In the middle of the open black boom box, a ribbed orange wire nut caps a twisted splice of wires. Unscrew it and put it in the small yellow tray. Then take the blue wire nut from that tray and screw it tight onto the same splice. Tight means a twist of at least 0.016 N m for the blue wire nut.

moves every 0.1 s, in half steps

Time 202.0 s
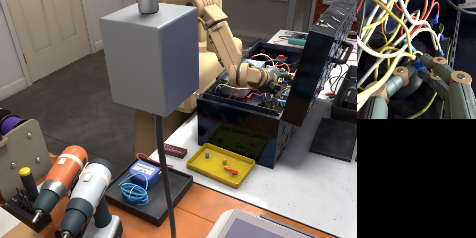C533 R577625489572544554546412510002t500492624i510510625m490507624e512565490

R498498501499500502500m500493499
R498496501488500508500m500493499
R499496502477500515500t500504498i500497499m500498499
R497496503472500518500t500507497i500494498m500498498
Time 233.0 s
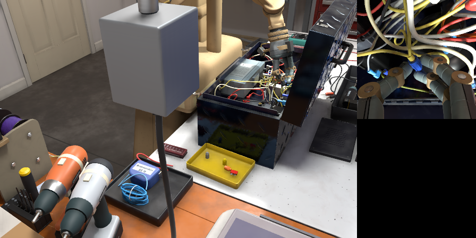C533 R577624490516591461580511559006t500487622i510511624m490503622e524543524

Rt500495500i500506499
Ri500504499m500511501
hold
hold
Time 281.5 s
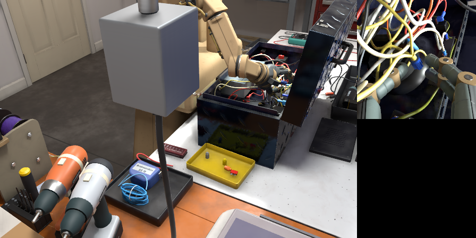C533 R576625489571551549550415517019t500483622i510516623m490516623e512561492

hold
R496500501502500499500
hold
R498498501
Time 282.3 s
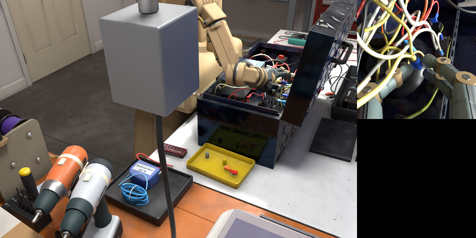C533 R576625489573543552545411510012t500486622i510513623m490513623e512563491

Rt500505500i500495500m500495500
Rt500505500i500495500m500495500
Rt500505500i500495500m500494500
Rt500499500i500499500m500494500
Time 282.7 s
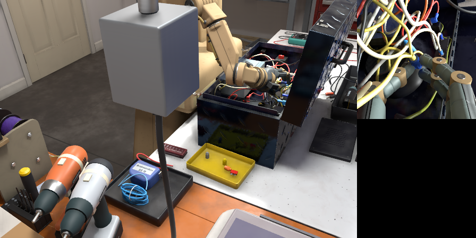C533 R576625489573543552545411510004t500491623i510510624m490507623e512563491

Rt500499500m500494500
Rm500494500
Rt500503499i500496499m500498499
Rt500508497i500493497m500496497
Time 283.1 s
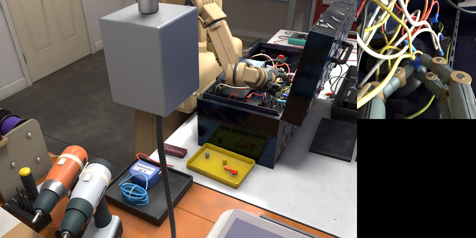C533 R576625489573543552545411510002t500489623i510509624m490502624e512563491

Rt500510496i500492497m500496497
Ri500492497
hold
hold
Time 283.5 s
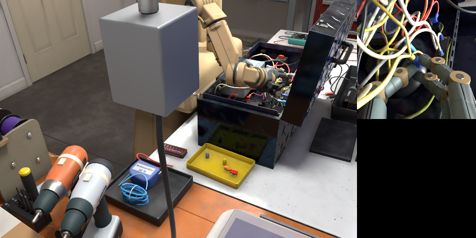C533 R576625489573543552545411510000t500493622i510508624m490500622e512563491

hold
Rt500507497
R498498501496500501500i500491496m500497498
R499496502480500512500t500508496m500496498
R499496504465500524500
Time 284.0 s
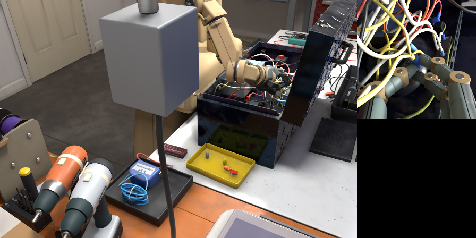C533 R576625489572549549548414515000t500493622i510508624m490500621e512560492

R499494504458502528500i500491496
R501494502458502526500t500509496i500490496m500496498
R499494502458502528500t500510495i500489495m500494497
R499494504458502528500t500511494i500489495
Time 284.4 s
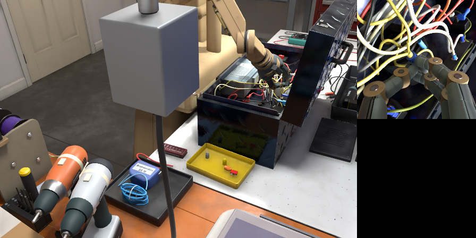C533 R576625489559576528565435539000t500496621i510503621m490500621e513547502

R499494504458500528500t500507497i500495498m500495498
R499496504458500528500t500504499i500498500m500497499
R501496504458502528500t500504498
R502496506458502526500t500505498i500497499m500496498
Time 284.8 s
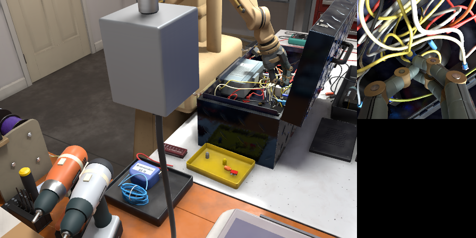C533 R576624490541591501576465555000t500496621i510502622m490500622e516541513

R500498506458502526500t500507496i500495498m500494497
R499498504458502528500t500509495i500494497m500493496
R501498502458502528500i500494497
R501498502461502523500t500510495i500493497m500492496
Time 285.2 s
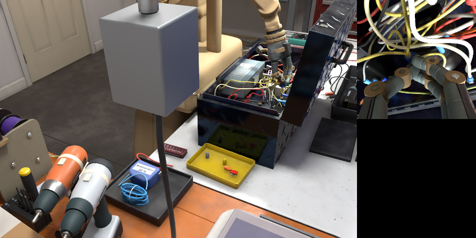C533 R577624491522593471580500560000t500496620i510501621m490500621e521542522

R500498500475502513500t500511494i500493496m500491496
Ri500492496
Rt500507497i500496498m500495498
Rt500505498i500497499m500496498
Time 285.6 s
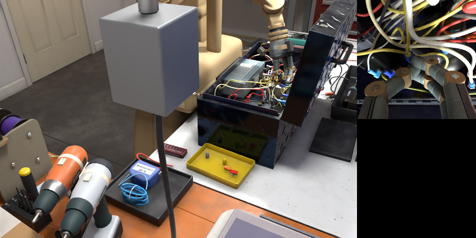C533 R577624491517590460580511559000t500497620i510501621m490499622e524543524

Rt500503499i500499500m500498499
hold
hold
hold
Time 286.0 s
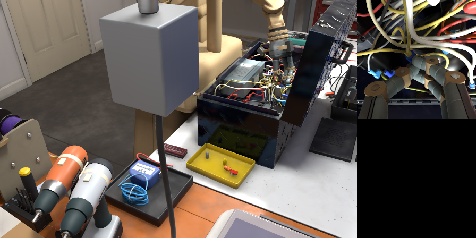C533 R577624491517590460580511559000t500496621i510502622m490500622e524543524

R494492502
R493486506
R494482508
R493484506
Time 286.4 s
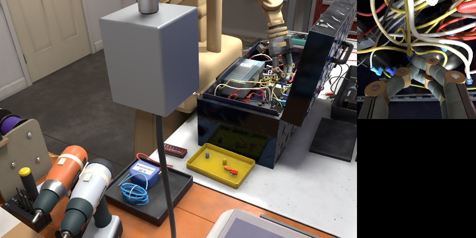C533 R576621492517590460580511559000t500496621i510502622m490500622e522542525

R495490504t500505497i500497498m500496498
Rt500507497i500496498m500495498
Rt500508496i500495497m500494497
Rt500509495i500494497m500493496
Rt500509495m500492496
Rt500504497i500499498m500498498
Rt500493501i500508501m500509501
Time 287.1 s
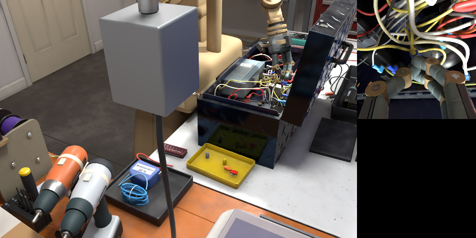C533 R576620492517590460580511559000t500497620i510501621m490500622e522541526

Rt500486502i500515502m500516502
Rt500486502i500514502m500515501
Rm500511501
hold
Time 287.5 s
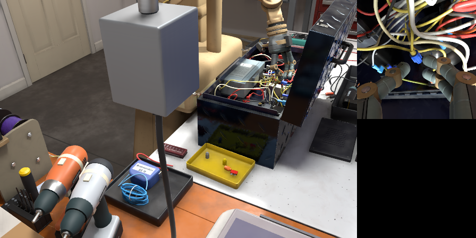C533 R576620492517590460580511559017t500484622i510515623m490514623e522541526

hold
R498500499502500499500
R495502495512500492500
R493502491525500485500
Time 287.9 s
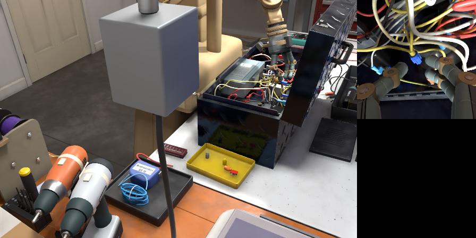C533 R576621492518591464580507559020t500482622i510517623m490517623e521541524

R493502491529498479500
R493502491529498479500
R493504491530500481500
R496504493530500481500
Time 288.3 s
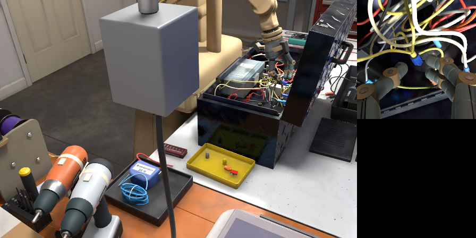C533 R576621491530594483579485559020t500482622i510517623m490517623e517539518

R496506493529500479500
R494506493529498479500
R495506495529498479500
R497506497529498479500
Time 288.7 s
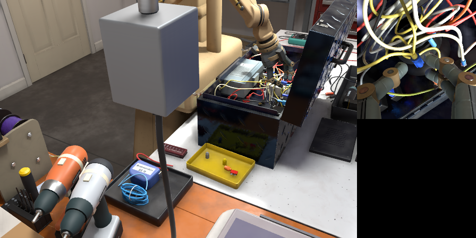C533 R575623490545589506574458552020t500482622i510517623m490517623e514540511

R499504496529498479500
R499506496530498481500
R497506497530500481500
R497506497529500479500
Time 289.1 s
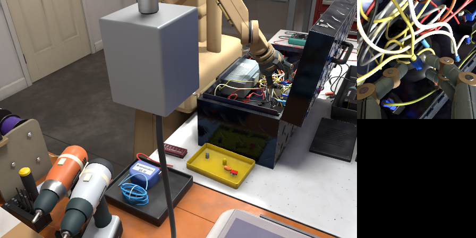C533 R576624489557578526567438541020t500482622i510517623m490517623e513545503

R498506499529498479500
R498506499529498479500
R498504499528500480500
R498504499528500482500
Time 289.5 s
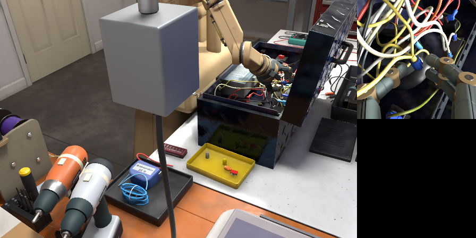C533 R576625489568561542555421525020t500482622i510517623m490517623e513554496

R498502499530498481500
R496502499528498482500
R496502499517500487500
hold
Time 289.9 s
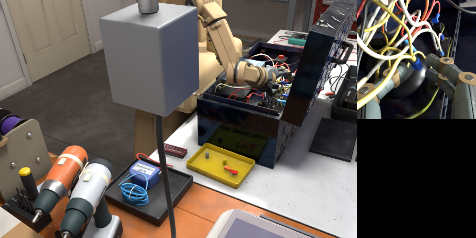C533 R576625489573543552545411510020t500482622i510517623m490517623e512563491

hold
hold
Rt500505500i500495500m500495500
hold
Rt500505500i500495500m500495500
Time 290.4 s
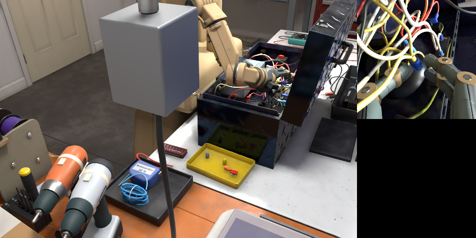C533 R576625489574543552545411510015t500485622i510514623m490514623e512563491

Rt500505500i500495500m500495500
Rt500505500i500495500m500495500
Rt500505500i500495500m500495500
Rt500505500i500497500m500495500
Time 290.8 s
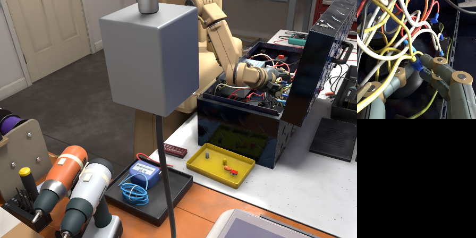C533 R576625489574543552545411510005t500490622i510510624m490509623e512563491

Rt500499500i500500499m500495500
Rm500494500
Rt500499499i500499499m500494499
Rm500494499
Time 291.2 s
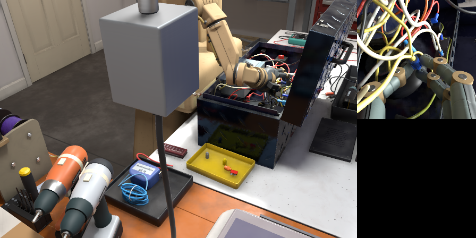C533 R576625489574543552545411510004t500489623i510510623m490503624e512563491

Rt500506498i500497499m500497498
Rt500509497i500494498m500497498
Rt500508497
Rm500498499
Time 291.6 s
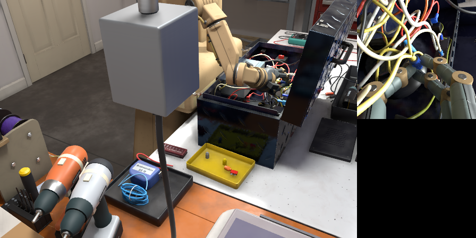C533 R576625489574543552545411510000t500493622i510510623m490500622e512563491

hold
Rt500506498m500497499
R498498499498500501500t500506497i500493497
R498496501484500511500t500507497m500497498
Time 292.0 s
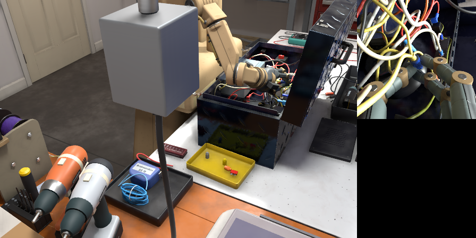C533 R576625489573544552545411510000t500493622i510510623m490500622e512563491

R499496502469502521500i500492497
R499494504460502528500t500507497m500496498
R499492504458502528500t500508496
R499494502458500528500t500509496i500490497m500495498
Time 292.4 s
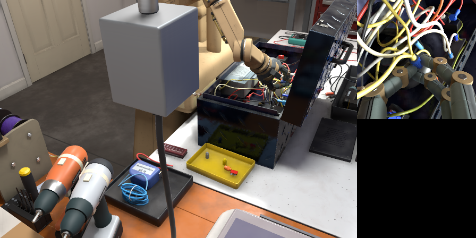C533 R576625489564568536560427532000t500493621i510510623m490500622e513550499

R499494502458500528500i500490496
R499496504458502528500t500508496m500494497
R499496504458502526500t500503499i500499500m500497499
R499496504458500526500t500502499i500501500m500498499
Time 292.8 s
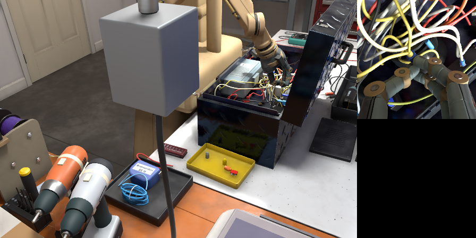C533 R576624490547588509573455551000t500496620i510503621m490500622e515542510

R500496506458500528500
R502496506458502528500t500504499i500499500
R501498504458502526500t500505498m500496498
R501500502458502526500i500497500m500495498
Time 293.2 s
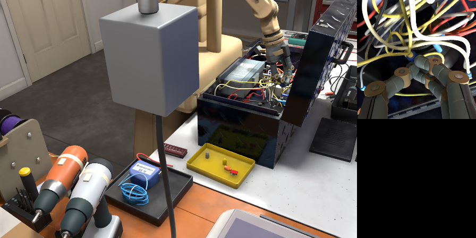C533 R577624491529594480579489560000t500496621i510504622m490501622e519541519

R501498502458504526500t500506497i500496498m500494497
R500496500471504516500t500507496i500496498
Rt500508496i500495498m500493497
R495500497498500501500t500509496i500495498
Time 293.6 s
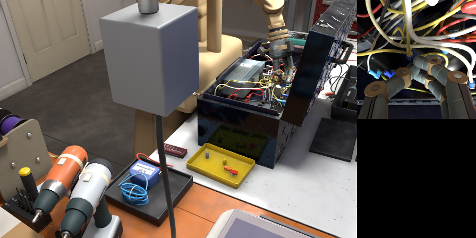C533 R577624491517590461580511559000t500497620i510503621m490501622e523543524

Rt500509495m500492496
Ri500495497
R498496501t500510495i500494497
R493482504507500496500t500510495i500493497m500491496
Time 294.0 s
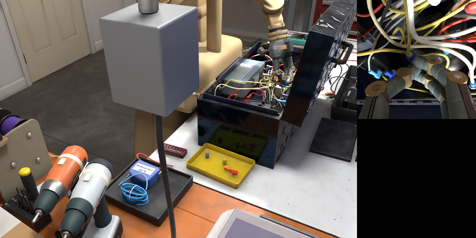C533 R577624491517590460580511559000t500498620i510503621m490500622e523543524

R485468506518500489500m500491495
R482472503525498485500
R484484496526498482500
R487490491528500482500
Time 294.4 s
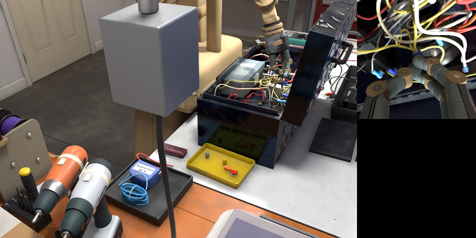C533 R574618491526593476580493560000t500498620i510502621m490500622e517537522

R489490489528500482500
R487490489528500482500
R487492491530498481500
R488492493530498481500
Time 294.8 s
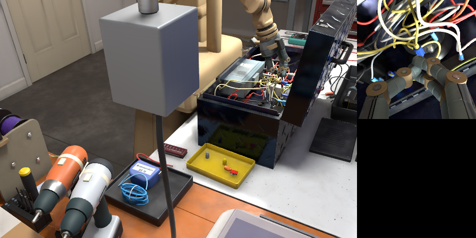C533 R573617490539592496577470556000t500498620i510502621m490500622e512536516

R490492493526498482500
R492494494517500487500
hold
hold
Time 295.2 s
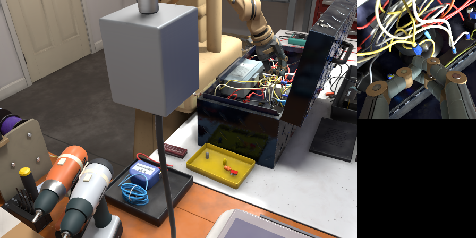C533 R572615489547588508574456551000t500498620i510502621m490500622e509536512

hold
Rm500492496
Rt500502500i500501501m500499500
Rt500482507i500517507m500516506
Rt500457507i500544506m500544506
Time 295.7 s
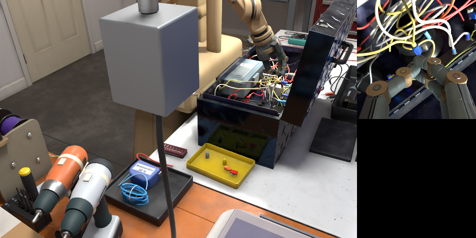C533 R572615489547588508574456551000t500496622i510505623m490503623e509536512

Rt500448503i500552502m500555502
Rt500459498i500540498m500547497
Rt500474494i500524495m500528494
Rt500485495i500514495m500514495
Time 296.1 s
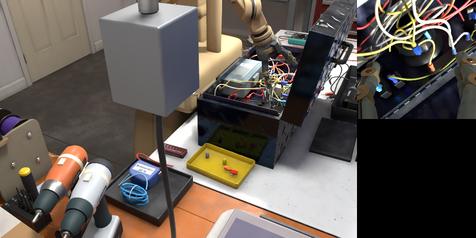C533 R572615489547588508574456551096t500445625i510554626m490556626e510536512

Rt500490497
Rt500498498i500502498m500501498
Rt500507499i500494499m500494499
Rt500512500i500488500m500488500
